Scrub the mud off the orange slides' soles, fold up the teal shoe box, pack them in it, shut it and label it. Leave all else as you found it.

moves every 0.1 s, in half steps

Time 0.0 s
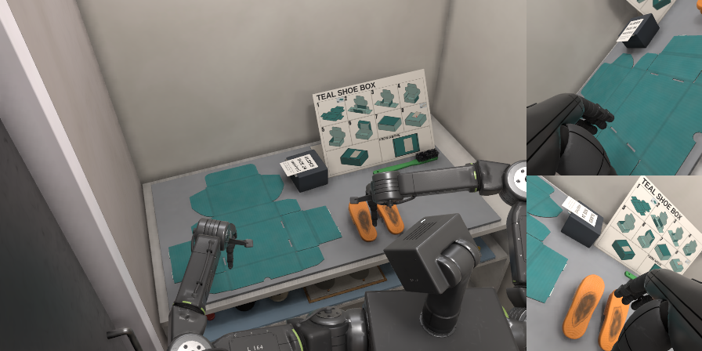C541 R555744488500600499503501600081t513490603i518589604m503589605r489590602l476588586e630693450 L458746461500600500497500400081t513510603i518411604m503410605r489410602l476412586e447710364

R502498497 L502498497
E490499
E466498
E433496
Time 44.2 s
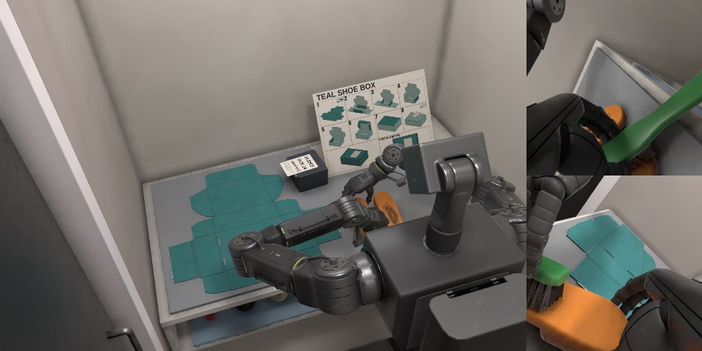C541 R552780528486599496404485475051t514506604i518571605m503568605r489564602l477566591e640745494 L560781500496594535402503479023t510475604i518440605m504439604r489440601l476441592e471740451

hold
Rt501509500i500493500
Rt500503500i500497500m500499500 L501496494
Rt500499500i500500499m500500499r500501500l500501500 L502486490
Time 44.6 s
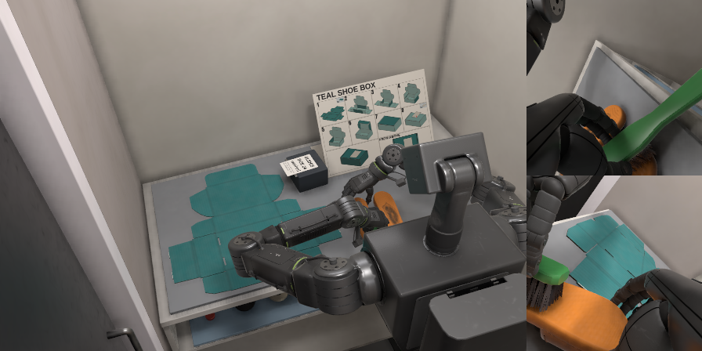C541 R552780528486599496404485475052t513506605i518572605m503569605r489564602l477566591e640745494 L560781499496594534402503479023t511475604i518440605m504439604r489440601l477441592e471740451

Rt500498500i500501500m500501500r500502500l500502500 L502474486
Rt500498500i500502500m500502500r500503500l500503500 L500466486
Rt500498500i500502500m500503500r500503500l500503500 L500466486
R500498498t500495500i500505500m500508500r500507500l500507500 L500472488
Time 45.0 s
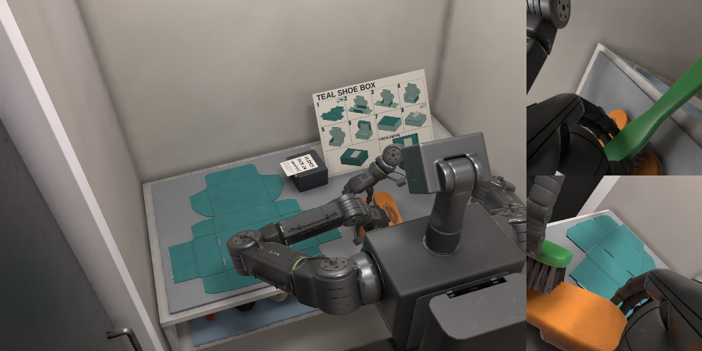C541 R552780528486599496404485475057t513503605i518574605m503571605r489567602l477569591e640745494 L560776497496594534402504478023t513475604i518440605m504439604r489442601l477442592e470739452

R500488498t500492500i500508500m500511500r500515500l500513497 L503480492
R503478496t500495500i500506500r500514500l500511497 L507488497
R503462496 L516492503
R502452498t499500500e504476511 L523494506
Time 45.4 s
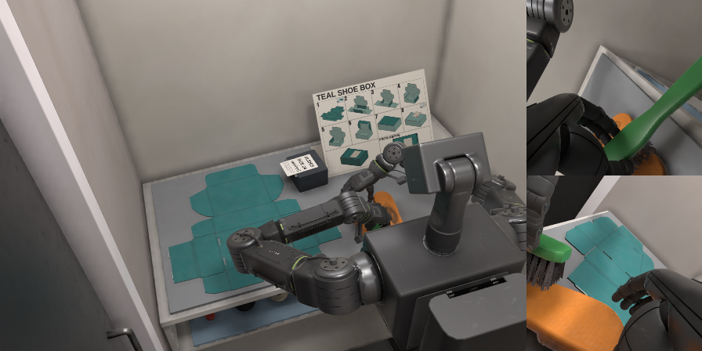C541 R552777528486599496404485475072t513497605i518581605m503581605r489582603l476581589e640744495 L561774497496594534402503478023t513475604i518440605m504439604r489442601l477442592e471738453

R502452498 L529494507
R504462499 L533494510
R512476500 L537494511
R520486503 L542494514
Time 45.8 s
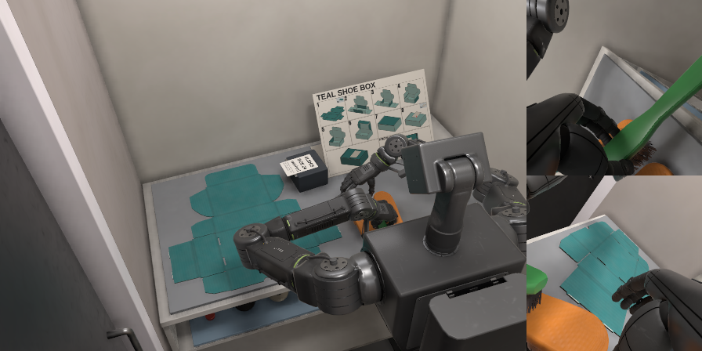C541 R553770528486599496404485475072t512497605i518582605m503581605r489582602l476582589e641741496 L566773499496594534402503478023t513475604i518440605m504439604r489442601l477442592e475738457

R533494506 L544494514
R545498510 L546494514t503469486m500507497l500499500
R557500512 L544494514e540494529
R563502513e540486491 L543494512
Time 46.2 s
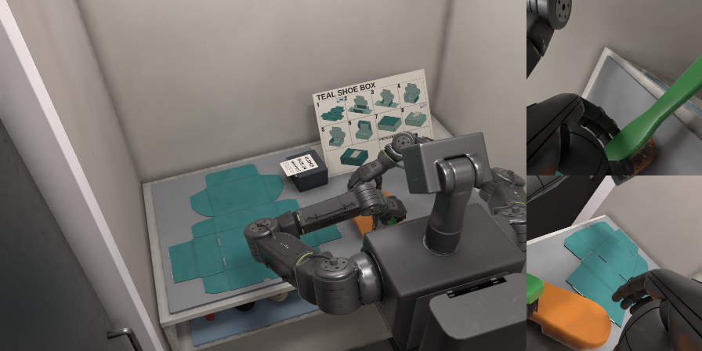C541 R560770530485599496404485475072t512497605i518582605m503581605r489582602l476582589e646740495 L574772502496594534402503478023t513475604i517440605m504440604r489442601l477441592e482738461

R565500513e544476494 L539494509
R561500513 L533496508i500520493m500506498l500501500
R551500511 L528498505
R539500509 L520498503
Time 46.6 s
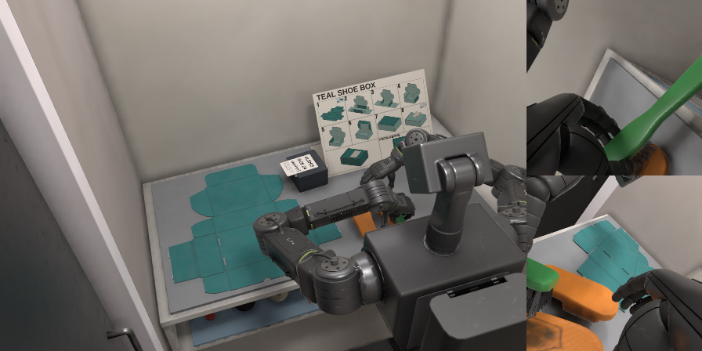C541 R570770532485599496404485475072t512497605i518582605m503581605r489582602l476582589e653737493 L580772504495594534402503478023t513475604i519440605m503440604r490442601l477442592e487738465

R524498504
hold
R502498498
hold
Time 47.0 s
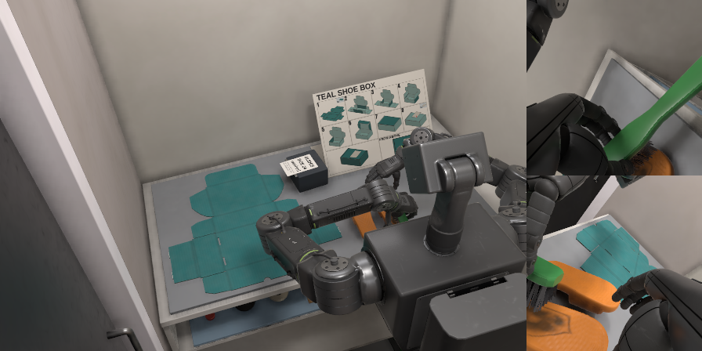C541 R573770533486599496404485475072t512497605i518582605m503581605r489582602l476582589e654737493 L581772504496594534402503478023t513475604i519440605m503440604r490442601l477442592e489738466

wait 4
R496498497
hold
hold
hold
R498506498 L498502500
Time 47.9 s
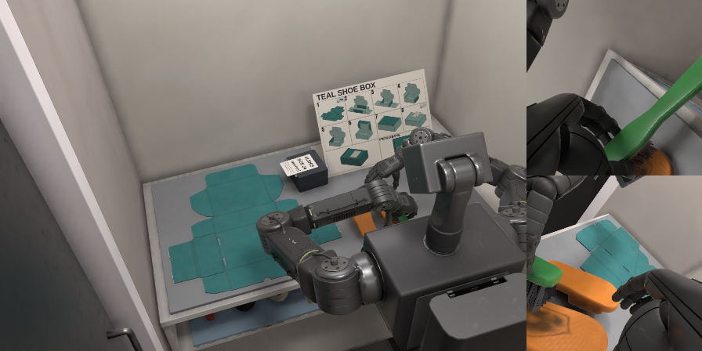C541 R573770533486599496404485475072t512497605i518582605m503581605r489582602l476582589e654737493 L581772504496594534402503478023t513475604i519440605m503440604r490442601l477442592e489738466

R498514498 L495508503
R498524498 L493514505
R496530497 L489518506
R496534497 L489518506
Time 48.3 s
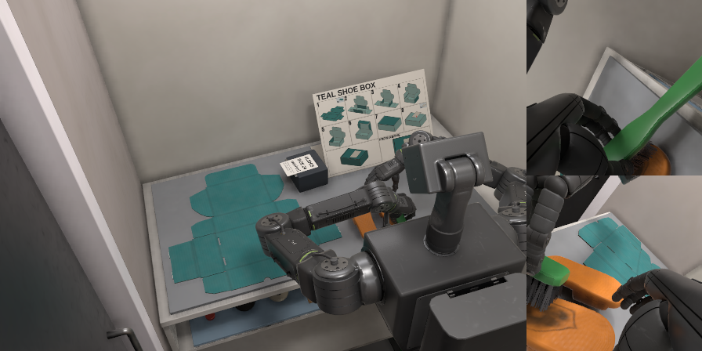C541 R573774534486599496404485475072t512497605i518582605m503581605r489582602l476582589e654738492 L580774505496594534402503479023t513475604i519440605m503440604r490442601l477442592e488739465

R496534497 L489518506
R496530497 L491516506
R496524497 L493514505t503469486i498521493r501502500l500499500
R498516498 L495508503
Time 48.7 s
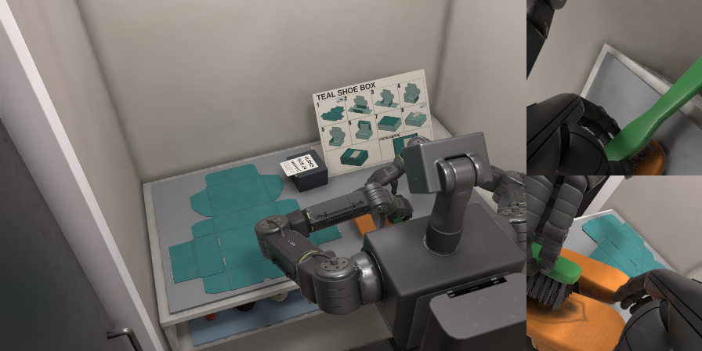C541 R572779533486599496404485475072t512497605i518582605m503581605r489582602l476582589e653741492 L579777507496594534402503478023t512475604i518440605m503440604r490442601l477442592e488740464

hold
L498500498
Lr500503500l500501500
hold
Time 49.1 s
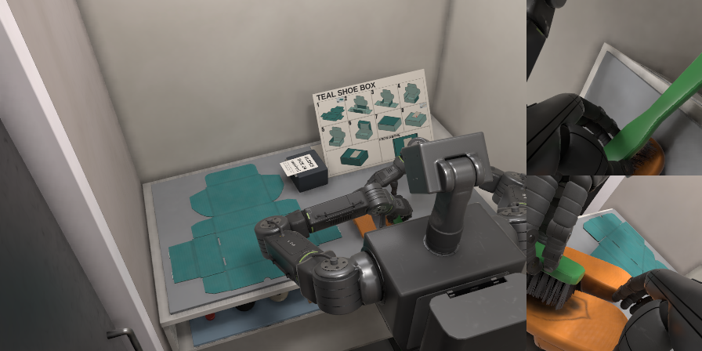C541 R572780533486599496404485475072t512497605i518582605m503581605r489582602l476582589e653741492 L579778507496594534402503478023t512475604i518440605m503440603r490442602l477442592e488740464

hold
Rt500505500i500493500m500494500r500495500l501490503
Rt500511500i500488500m500488500r500490500
Rt500511500i500494500r500489500
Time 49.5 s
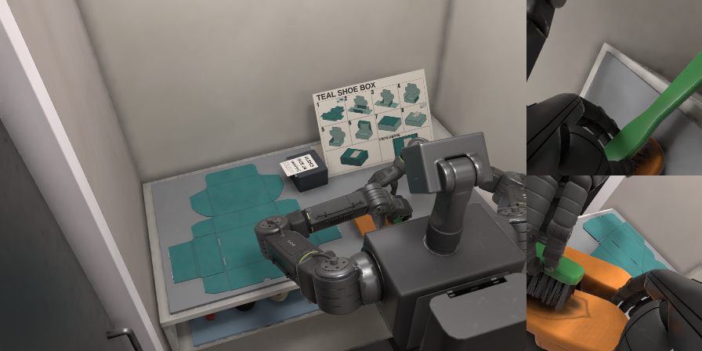C541 R572780533486599496404485475057t512504605i518573605m503573605r489575602l477573591e653741492 L579778507496594534402503478022t512475604i518440605m503440603r490442602l477442592e488740464

Rt500503499i500495500m500495500r500496500 Lr500504499l500499500
Rt500504500i500495500r500495500l500496500
Rt501519499i499487500m500496500r500495500
Rt502533495i499482498m500493499
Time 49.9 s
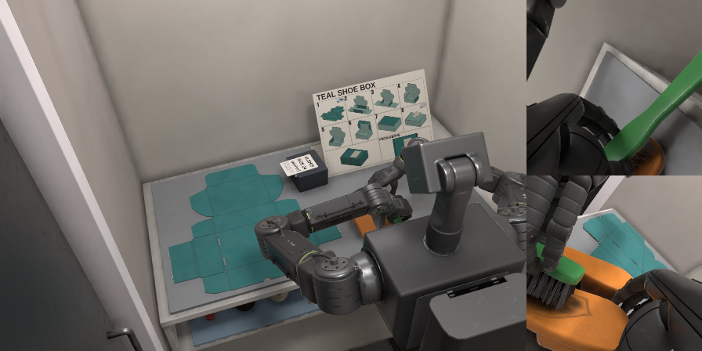C541 R572780533486599496404485475052t512507605i518572605m503570605r489568602l477569592e653741492 L579778507496594534402503478022t512475604i518440605m503440603r490442602l477441592e488740464

Rt503533494i499481498m500493499 Ll500501500
Rt503530494i499479497m501491499r500497500l500498500
Rt503526495i500482498
Rt502523496i500483498m500492499l500498500
Rt502520497i499485498m500493499
Rt501516498i499488499m500495499
Rt501512499i499490499m500497499
Rt501510500i500492500m500498500 L498500498
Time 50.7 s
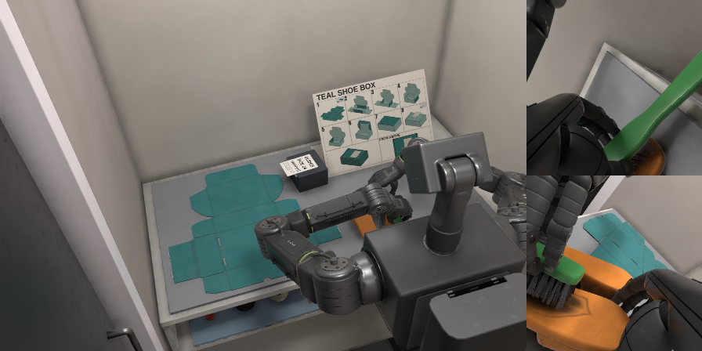C541 R572780533486599496404485475052t512506604i518572605m503570605r489565602l477566592e653741492 L579778507496594534402503478022t512475604i518440605m503440603r490442602l477442592e488740464

Rt501510500 L496504501
Rt501511500i500491500 L493508507
Rt501516499i499488499m501496499 L492510511
Rt501519498i499487499m501495499 L489508516
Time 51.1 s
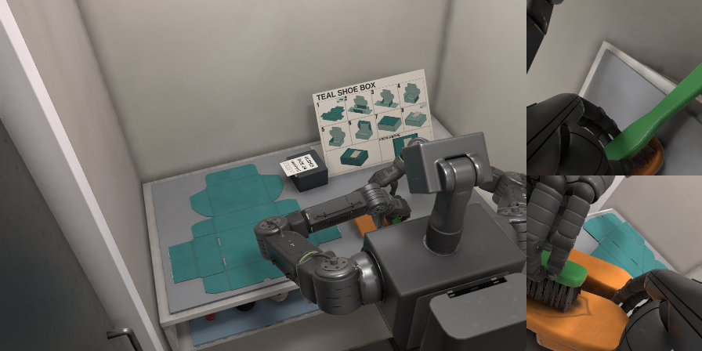C541 R572780534486599496404485475052t512506605i518571605m503569605r489565602l477566592e653741492 L578779508496594534402503479021t513474604i517441605m503441603r490442602l477442592e487740464

Rt501521498i499486499 L489500527t504468485i499522493m501506499r500505499l500503499
Rt502520498 L489490537
Rt503519498 L493490539
L500492535
